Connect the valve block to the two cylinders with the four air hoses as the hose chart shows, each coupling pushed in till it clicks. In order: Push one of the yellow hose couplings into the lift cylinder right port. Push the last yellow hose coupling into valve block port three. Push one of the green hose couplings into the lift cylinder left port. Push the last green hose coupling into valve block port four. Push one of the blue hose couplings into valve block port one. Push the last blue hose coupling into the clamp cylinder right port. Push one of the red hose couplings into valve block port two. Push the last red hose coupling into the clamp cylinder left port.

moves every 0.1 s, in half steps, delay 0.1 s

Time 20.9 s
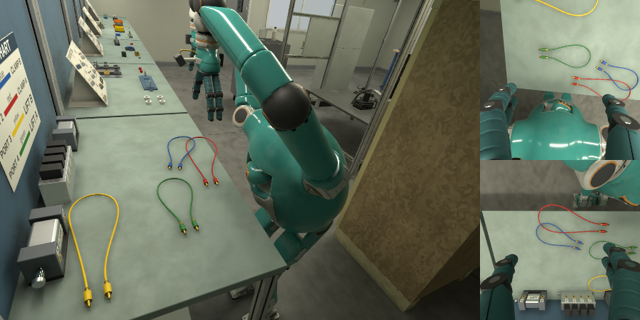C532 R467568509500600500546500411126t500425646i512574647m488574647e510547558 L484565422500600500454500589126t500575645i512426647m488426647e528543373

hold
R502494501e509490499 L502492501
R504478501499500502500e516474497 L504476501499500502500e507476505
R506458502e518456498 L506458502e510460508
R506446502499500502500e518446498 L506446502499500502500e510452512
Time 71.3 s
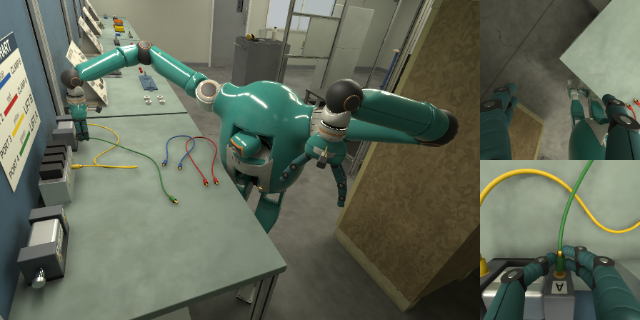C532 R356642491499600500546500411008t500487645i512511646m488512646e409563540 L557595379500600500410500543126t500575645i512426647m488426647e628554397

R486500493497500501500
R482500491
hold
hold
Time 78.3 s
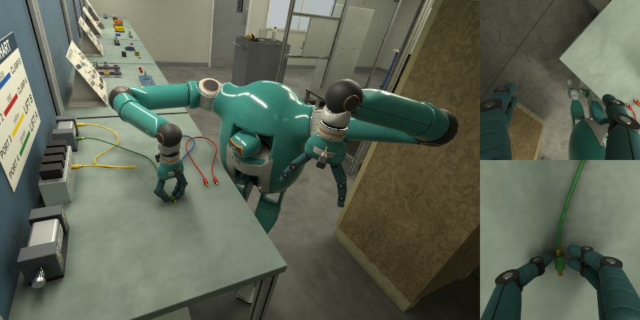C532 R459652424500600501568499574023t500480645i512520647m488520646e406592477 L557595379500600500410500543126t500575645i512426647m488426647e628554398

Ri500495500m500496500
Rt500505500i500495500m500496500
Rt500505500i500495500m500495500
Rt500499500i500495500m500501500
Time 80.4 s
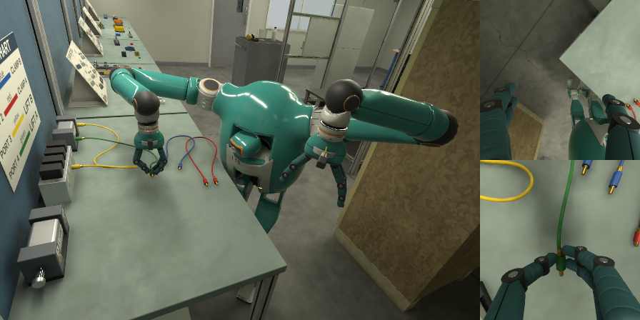C532 R439633434500600501595499530008t500487645i512511646m488514646e401577499 L557595379500600500410500543126t500575645i512426647m488426647e628554397

R425500537502562501500
R425500537502564501500
R425502537499564502500
R425502537499564502500
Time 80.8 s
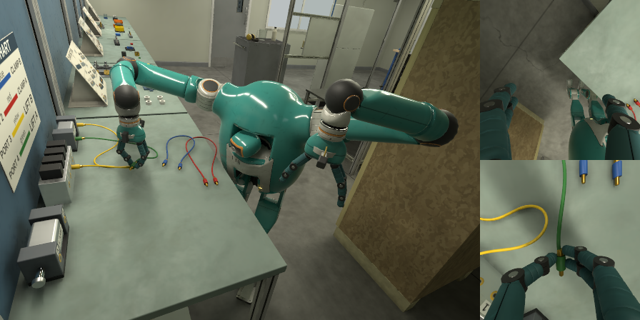C532 R422633442501600501599499483008t500487645i512511646m488514646e401574513 L557595379500600500410500543126t500575645i512426647m488426647e628554397

R424504539500562500500
R422506538500562500500
R419508541500562500500
R417510542500560500500
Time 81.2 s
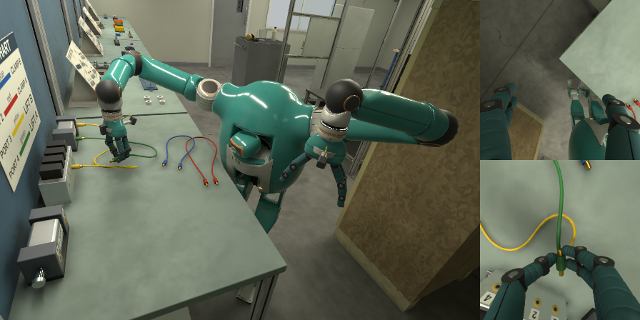C532 R406634450501600500580499440008t500487645i512511646m488514646e403570525 L557595379500600500410500543126t500575645i512426647m488426647e628554397

R414514537501554503500
R413518528501548503500
R423524513500534500500
R435526498500522500500
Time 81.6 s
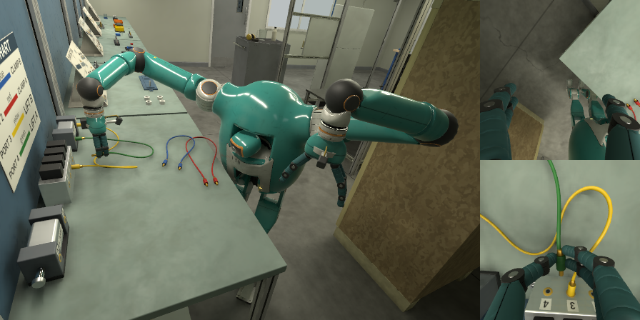C532 R387636457500600500549500413008t500487645i512511646m488514646e404569530 L557595379500600500410500543126t500575645i512426647m488426647e628554397

R453522489
R470516489
R485510495499500502500
hold
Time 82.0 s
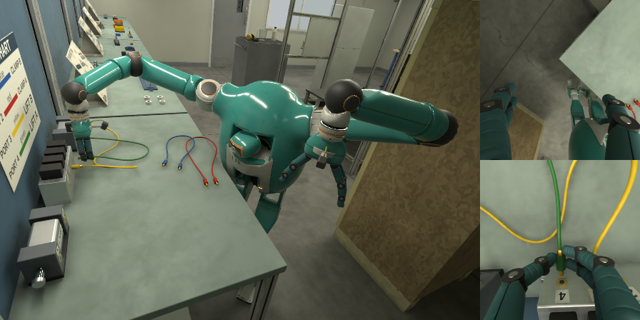C532 R376641456501600500541500409008t500487645i512511646m488514646e402572525 L557595379500600500410500543126t500575645i512426647m488426647e628554397

hold
R500498500
hold
hold
R500500500
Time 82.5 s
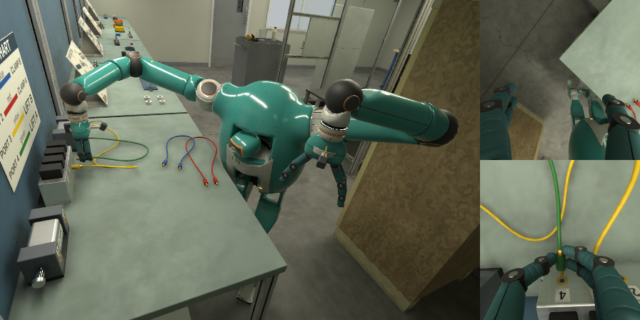C532 R376642456500600500540500409008t500487645i512511646m488514646e402573525 L557595379500600500410500543126t500575645i512426647m488426647e628554397

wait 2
R494500498
R488500493499502502500
R488500493
R489500494
R491500495e500496494
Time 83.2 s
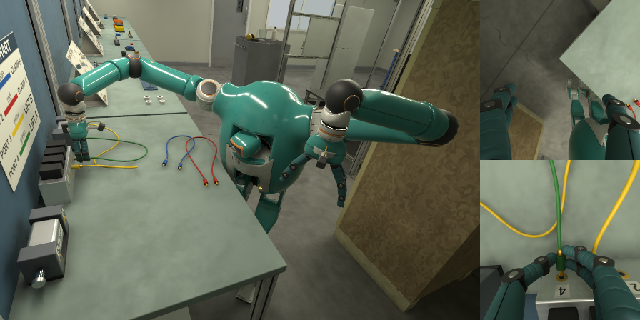C532 R374642455500600500540500408008t500487645i512511646m488514646e402573524 L557595379500600500410500543126t500575645i512426647m488426647e628554397

R493500495
R496498499499500502500
hold
hold
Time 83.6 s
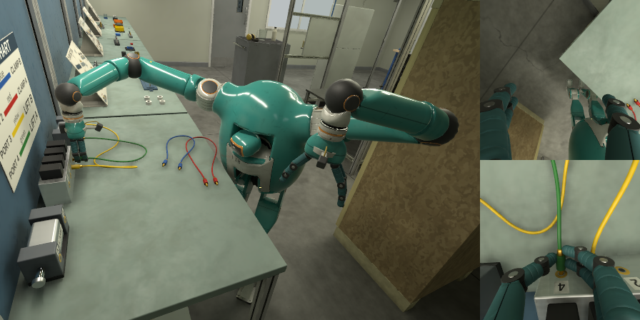C532 R372642454499600500540500408008t500487645i512511646m488514646e402573523 L557595379500600500410500543126t500575645i512426647m488426647e628553398

R498500499
hold
R494500498
R489500496
R487500495
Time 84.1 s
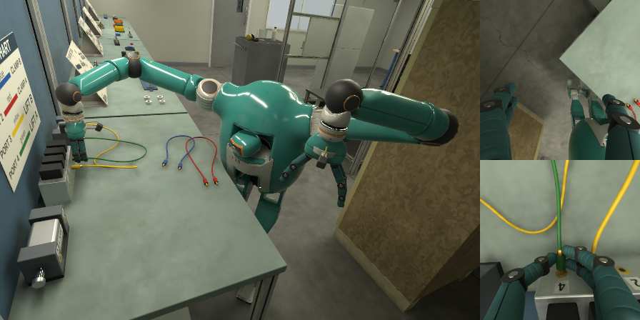C532 R372642454499600500540500408008t500487645i512511646m488514646e402573523 L557595379500600500410500543126t500575645i512426647m488426647e628553398

R485500495
R483500494
R482500491
hold
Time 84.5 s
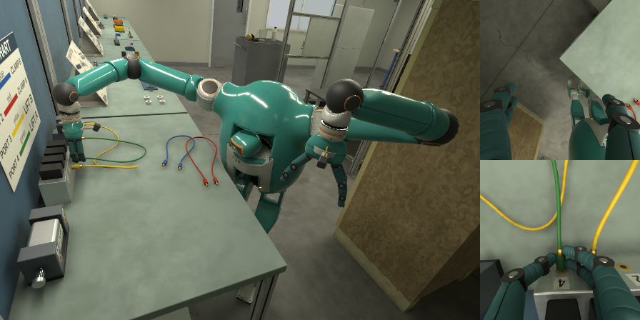C532 R371642454500600500540500408008t500487645i512511646m488514646e401574521 L557595379500600500410500543126t500575645i512426647m488426647e628553398

R489500496
hold
hold
R494500498
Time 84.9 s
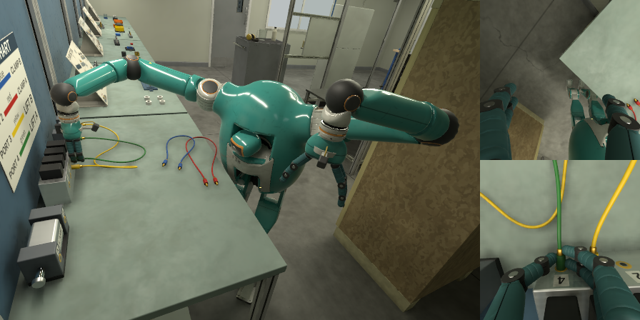C532 R370642453500600500540500408008t500487645i512511646m488514646e401574521 L557595379500600500410500543126t500575645i512426647m488426647e628553398

R496500499
R500500500
R504500501
hold
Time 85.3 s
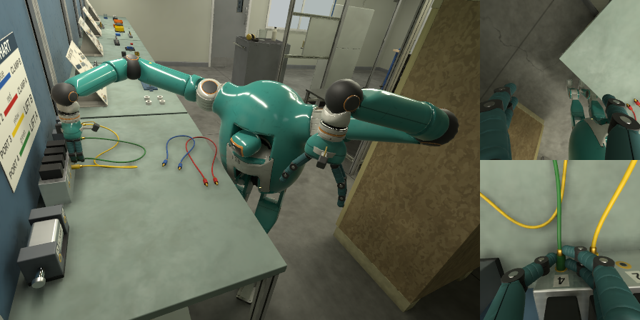C532 R370642453499600500540500408008t500487645i512511646m488514646e401574521 L557595379500600500410500543126t500575645i512426647m488426647e628553398

hold
hold
R504500501
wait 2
Rt500519490i500485493m500484493
R502500501t500508496i500495497m500493497
Rt500495500i500506500m500503500
R502498501t500491501i500510500m500507500
R506484502t500490501i500510500m500507500
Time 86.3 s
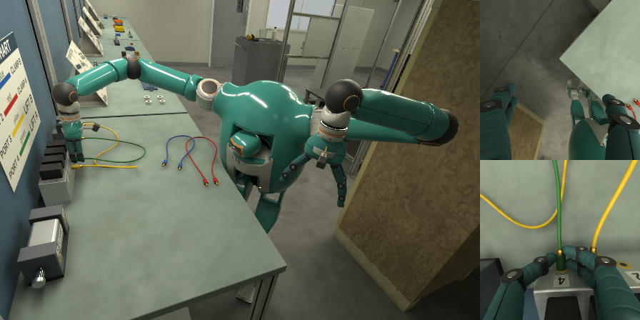C532 R370642453499600499540500408012t500485645i512513646m488516647e401574522 L557595379500600500410500543126t500575645i512426647m488426647e628553398

R512466507500498500500t500493501
R530456522500488500500t500497500i500502500m500502500
R552458538500476500500
R568476548501462498500t500501500
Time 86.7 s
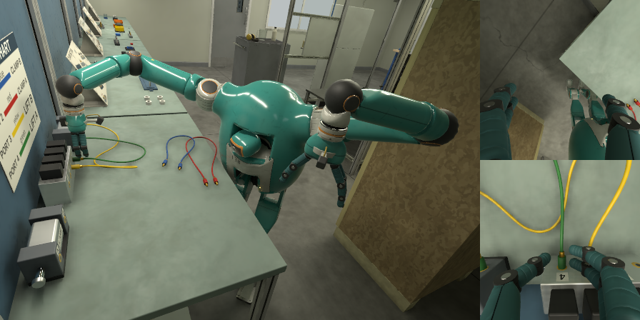C532 R373636455499600499543500410027t500477646i512522646m488522647e402571525 L557595379500600500410500543126t500575645i512426647m488426647e628553398

R571498551501452498500
R566508552501446498500
R565508549501444498500
R563508548501444496500
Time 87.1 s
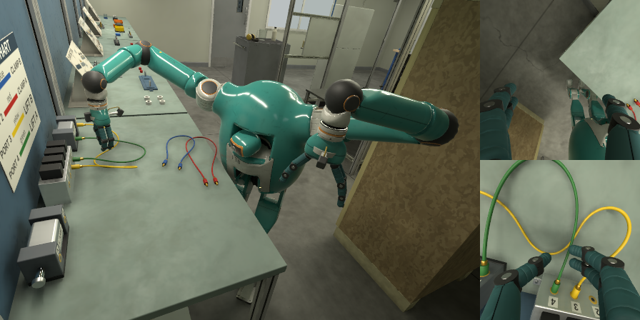C532 R388633466499600499570500429026t500478646i512521646m488522647e409563538 L557595379500600500410500543126t500575645i512426647m488426647e628553398

R563508548501442498500e534476546
R565508549501442498500
R565508549501444498500
R566510552501450498500
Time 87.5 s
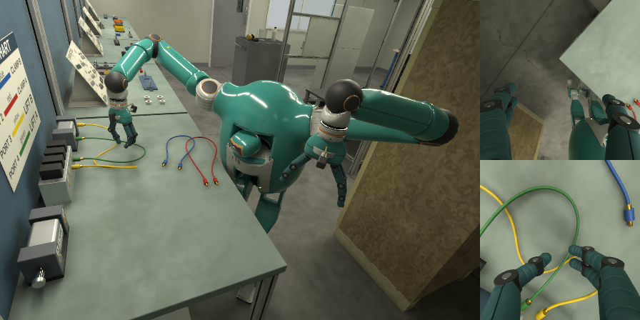C532 R403635478500600500595500470026t500478646i512521646m488522647e416557548 L557595379500600500410500543126t500575645i512426647m488426647e628554398

R567508550501456498500
R555506541501468498500
R537504526501480498500
R519502513
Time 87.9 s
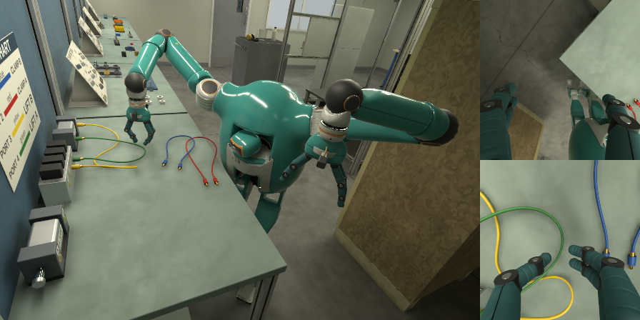C532 R416637488501600500600499498026t500478646i512521646m488522647e425552557 L557595379500600500410500543126t500575645i512426647m488426647e628553398

hold
R500500500500500500500
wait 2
B500504500
B500511499
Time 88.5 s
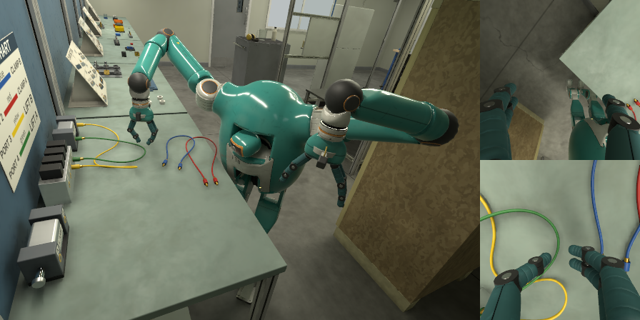C532 R418637489501600500600499501026t500478646i512521646m488521647e427551558 L557595379500600500410500543126t500575645i512426647m488426647e628553398

B500519499
B499525499
B499530499
B499532498
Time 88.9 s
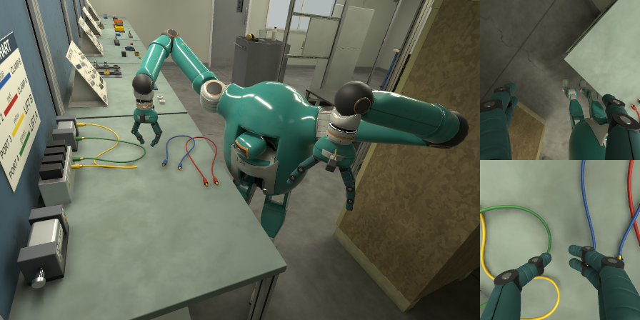C532 R424637487501600500600499500026t500478646i512521646m488521647e433551556 L563595376500600500410501544126t500575645i512426647m488426647e634553394

B500532498
B500530498
B500527499
B499522499
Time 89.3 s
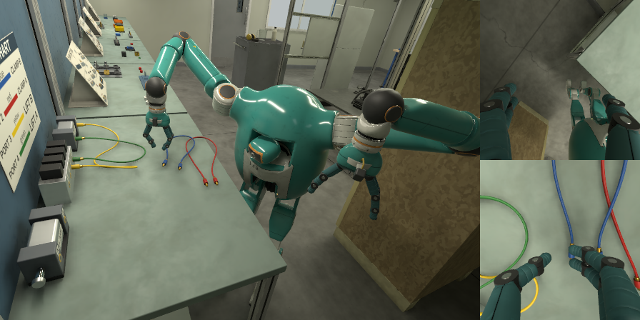C532 R437637481501600500600499500026t500478646i512521646m488521647e446551551 L575595370500600500410500544126t500575645i512426647m488426647e646553388

B499514499
B500506500
hold
hold
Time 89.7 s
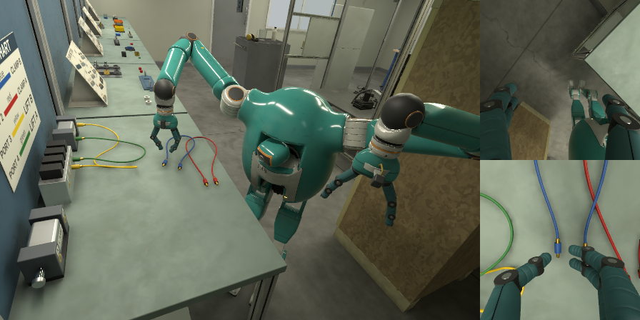C532 R443637479501600500600499500026t500478646i512521646m488522647e453551548 L582595367500600500410500544126t500575645i512426647m488426647e652553385

hold
hold
R502516501500502500500
R497538501500506500500
